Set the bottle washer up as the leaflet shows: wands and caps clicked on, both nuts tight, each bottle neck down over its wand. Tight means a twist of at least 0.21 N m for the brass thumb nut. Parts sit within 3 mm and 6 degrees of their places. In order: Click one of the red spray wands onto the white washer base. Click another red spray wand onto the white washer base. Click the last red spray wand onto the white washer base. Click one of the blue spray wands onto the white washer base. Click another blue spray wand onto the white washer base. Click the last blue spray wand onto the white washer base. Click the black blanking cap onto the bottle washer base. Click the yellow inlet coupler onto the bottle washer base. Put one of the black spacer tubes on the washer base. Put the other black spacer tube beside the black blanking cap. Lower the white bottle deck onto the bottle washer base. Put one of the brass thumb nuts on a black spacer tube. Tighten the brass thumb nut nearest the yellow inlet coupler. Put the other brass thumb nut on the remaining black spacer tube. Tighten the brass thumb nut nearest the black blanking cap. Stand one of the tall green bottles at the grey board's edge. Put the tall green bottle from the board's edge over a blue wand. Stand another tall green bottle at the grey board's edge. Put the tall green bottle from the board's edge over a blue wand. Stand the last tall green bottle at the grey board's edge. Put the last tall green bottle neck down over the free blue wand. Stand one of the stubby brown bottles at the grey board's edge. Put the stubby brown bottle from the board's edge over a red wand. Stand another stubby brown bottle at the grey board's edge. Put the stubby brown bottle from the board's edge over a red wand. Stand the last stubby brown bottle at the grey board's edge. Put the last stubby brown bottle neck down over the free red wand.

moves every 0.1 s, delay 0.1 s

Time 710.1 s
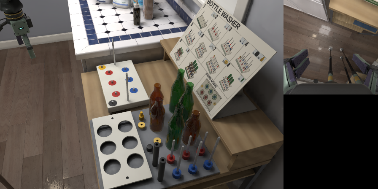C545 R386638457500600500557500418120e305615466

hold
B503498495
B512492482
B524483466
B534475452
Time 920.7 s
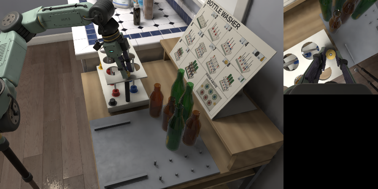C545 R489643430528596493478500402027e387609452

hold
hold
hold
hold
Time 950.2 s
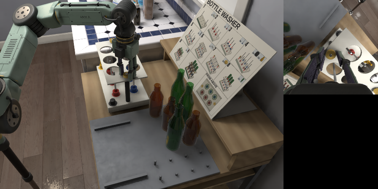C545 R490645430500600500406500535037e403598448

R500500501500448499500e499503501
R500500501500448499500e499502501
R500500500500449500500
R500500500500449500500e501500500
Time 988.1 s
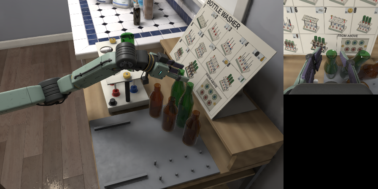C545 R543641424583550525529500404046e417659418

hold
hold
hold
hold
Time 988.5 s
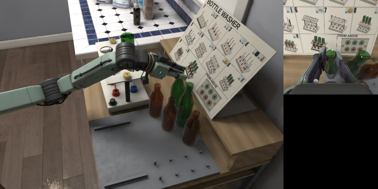C545 R543641424583550525529500404027e417659418

hold
hold
hold
hold
R501485499
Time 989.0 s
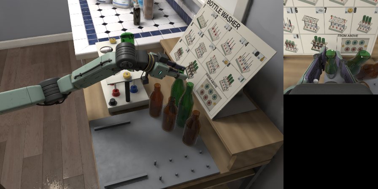C545 R543641424583550525529501404026e417659418

R501468499
R500449499
R498439498e510457498
R493435493500501499500e508456498
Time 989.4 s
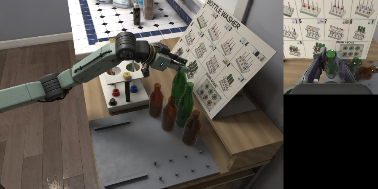C545 R543625423582551525529500404026e421645417

R486434487501501499500e505458498
R477444480501501499500e503470498
R470455474501502499500e500480501
R466476467501503500500e496496505
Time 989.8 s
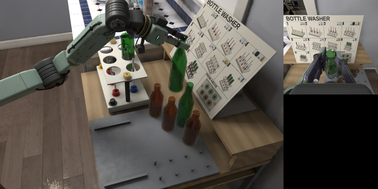C545 R534597415583550523527501404026e422632416

R461493461501503500500
R458511460500503500500
R456521461500504500500
R456527459500504501500e493528506
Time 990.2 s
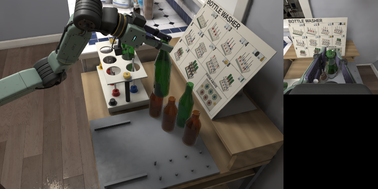C545 R518598399585549520522502403026e420640419

R458529456499503501500e496525501
R460531453499503501500e498525498
R464533453499503500500e494513504
R465533452499503500500e488495514
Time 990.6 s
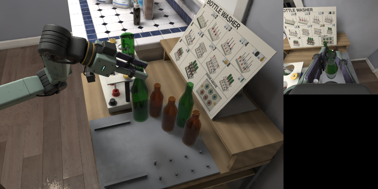C545 R500610379586549516518501402026e417649421

R467532453e488478517
R469534454499502501500e490469514
R472537456e493466510
R477537465500502502500e495468506
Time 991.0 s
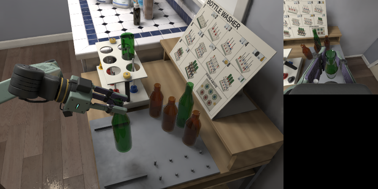C545 R487624359586548513515500401026e413637427

R484534476e498483503
R492526489
R498517496
R499509499
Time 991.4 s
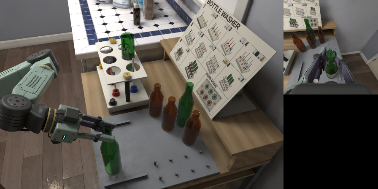C545 R481637350586550513514501401026e412635427

hold
hold
hold
R500502500
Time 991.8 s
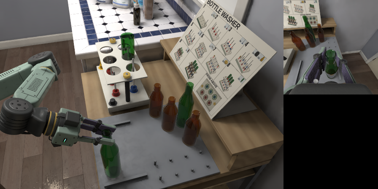C545 R481639350586550512514500401026e412635427

R501505500
R500505499501500500500
R499504499
R499502499
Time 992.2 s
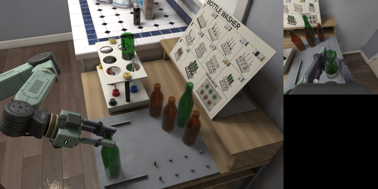C545 R481641350586550513514501401026e412636427

Re500495501
R500501499500500501500
hold
R500501500
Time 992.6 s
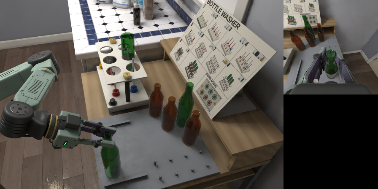C545 R481641349586550513514502401026e412635427

R500500500500500500500
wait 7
R500500500500500500540
R500500500500500500540
R500500500500500500540
R500500500500500500540
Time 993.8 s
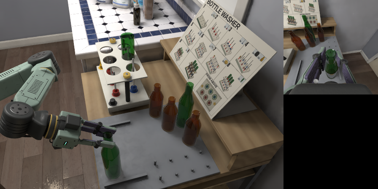C545 R481641349586550513514502401036e413635427

R500500500500500500537
hold
hold
hold
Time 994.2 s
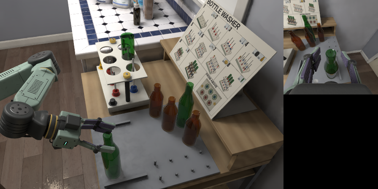C545 R481641349586550513514502401071e413635427

hold
hold
hold
R500507501500500498500
R500519502500500494500
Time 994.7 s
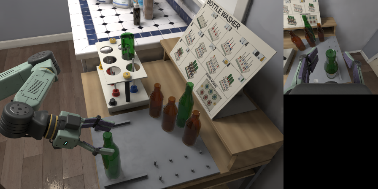C545 R481641349586549513514502401077e412635427

R501531502501500490500
R501538501501500487500e490522506
R500543500501500485500e490522506
R499545500501500484500e492525502
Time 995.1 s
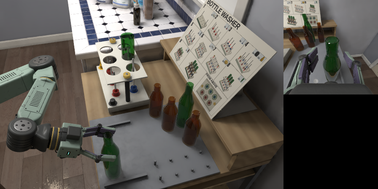C545 R481655350593535514515501401077e408645430

R500544499502500484500e495526500
R500543499502500484500e497526497
R499538499501500486500e499522496
R499529499501501490500
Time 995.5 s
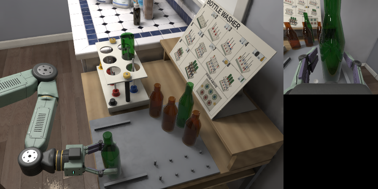C545 R481675350598511515515500401077e407656429

R500521499501501493500
R500512499500500495500
R500506499
R500502500
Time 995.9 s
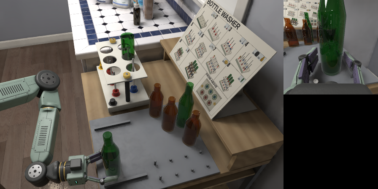C545 R481683349599501514514500401077e407661427

hold
hold
R501500500501500500470
R502500500
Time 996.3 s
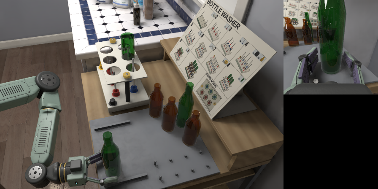C545 R481683349599501514514500401074e407661427

R503500500
hold
hold
hold
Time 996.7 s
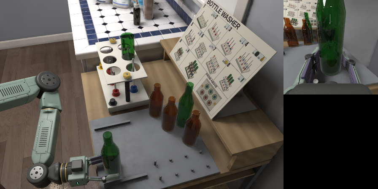C545 R482683349599501514514500401057e407661427

R500488500e502493500
R501475501498500500500e500488504
R502469511492499499500e490489513
R504466524485499497500e477493520
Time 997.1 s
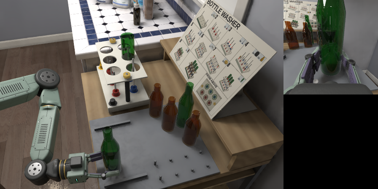C545 R482675351599501515515495401056e405657430

R506459537478498496500e464494528
R507453545472498496500e455498528
R506454546470498495500e453505524
R505457546469497494500e457511517
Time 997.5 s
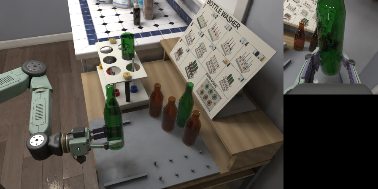C545 R485656369598502518517456412056e387657441

R504458549468496493500e460512513
R503458550468497493500e463514509
R502457552467497493500e467516505
R501457552467497493500e474516502
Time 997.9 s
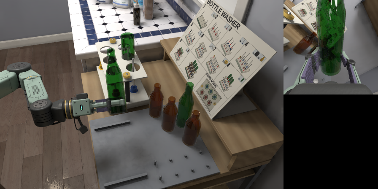C545 R486637392598503521514417446056e371662445

R501458553467497492500e481513500
R501459555467497491500e486511499
R500457555466497491500e493507499
R500457552467498492500e500501500
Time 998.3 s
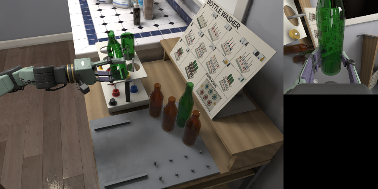C545 R486619416597502524503400496056e365667445

R501455553468498491500e505497500
R502458552469498491500e508494500
R501460553468498491500e511493500
R500462553467498490500e513492500
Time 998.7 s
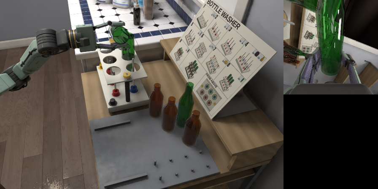C545 R487600439597502525490412546056e368664445

R498464553465497490500e523498495
R497465556463497489500e534502489
R498472557463497489500e543505483
R498478556464497489500e549502479
